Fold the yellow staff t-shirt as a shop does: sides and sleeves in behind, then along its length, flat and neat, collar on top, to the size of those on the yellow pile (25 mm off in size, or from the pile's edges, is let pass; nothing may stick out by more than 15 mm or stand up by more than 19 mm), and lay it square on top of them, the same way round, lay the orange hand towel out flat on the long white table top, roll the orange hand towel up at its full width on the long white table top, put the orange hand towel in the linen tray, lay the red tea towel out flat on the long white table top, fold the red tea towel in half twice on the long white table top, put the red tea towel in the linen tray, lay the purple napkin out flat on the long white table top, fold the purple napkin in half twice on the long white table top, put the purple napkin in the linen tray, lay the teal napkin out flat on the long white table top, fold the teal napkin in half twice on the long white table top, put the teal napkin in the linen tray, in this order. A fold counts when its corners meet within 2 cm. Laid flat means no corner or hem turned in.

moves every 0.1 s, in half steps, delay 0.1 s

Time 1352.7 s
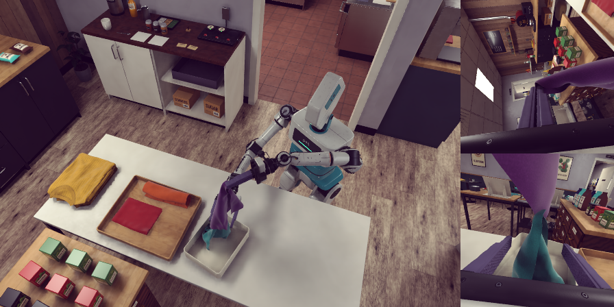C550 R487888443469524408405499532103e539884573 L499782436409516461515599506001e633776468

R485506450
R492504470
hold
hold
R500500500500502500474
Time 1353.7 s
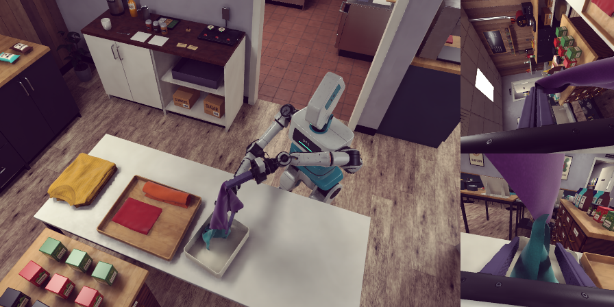C550 R485889436468524408405499533077e539878566 L499782436409516461515599506001e633776468

R500500500500500500475
hold
hold
hold
hold
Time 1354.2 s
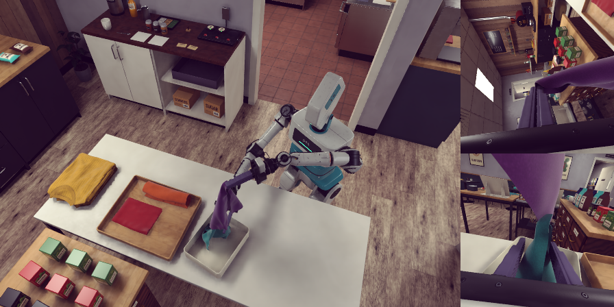C550 R485889436468524408405499532052e539878566 L499782436409516461515599506001e633776468

hold
hold
hold
hold
hold
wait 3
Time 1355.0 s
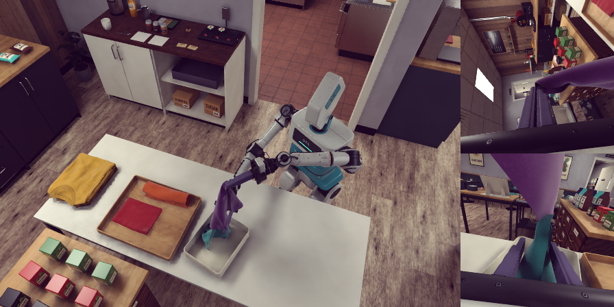C550 R485889436468524408405499532052e539878566 L499782436409516461515599506001e633776468

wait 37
R500500500500500500490
R500500500500500500490
R500500500500500500490
R500500500500500500490
R500500500500500500490
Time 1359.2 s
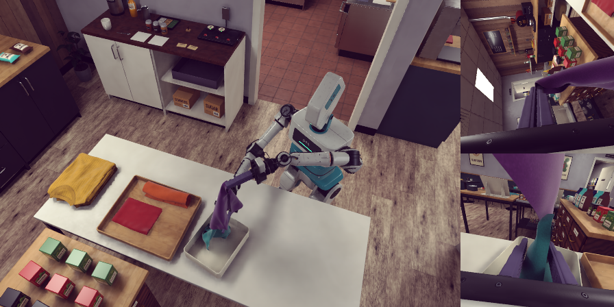C550 R485889436468524408405499533042e539878566 L499782436409516461515599506001e633776468

R500500500500500500490
R500500500500500500490
hold
hold
hold
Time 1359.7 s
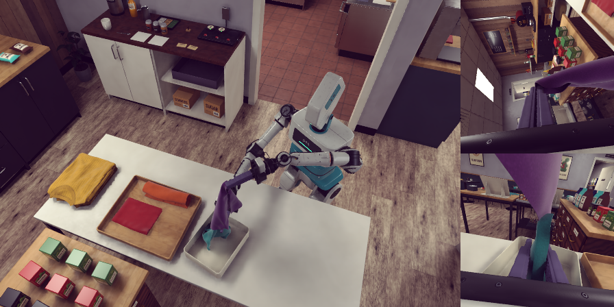C550 R485889436468524408405499533024e539878566 L499782436409516461515599506001e633776468

R500500500500500500490
R500500500500500500490
R500500500500500500493
R500500500500500500493
R500500500500500500495
